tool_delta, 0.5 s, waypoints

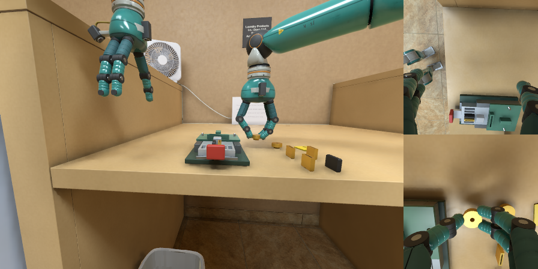R 154 62 460, 0 100 0, 100 0 -4, 17, tips 0 -17 145, 12 17 147, -12 17 147. L -143 -39 351, 0 100 0, 12 0 99, 126, tips 0 75 145, 12 -74 147, -12 -74 147. Head -18 8. Camera 962, 0 14 99, 100 0 0

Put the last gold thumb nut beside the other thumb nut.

R501500521500500509486t500512494i500488495m500490496 L500500500500500501500
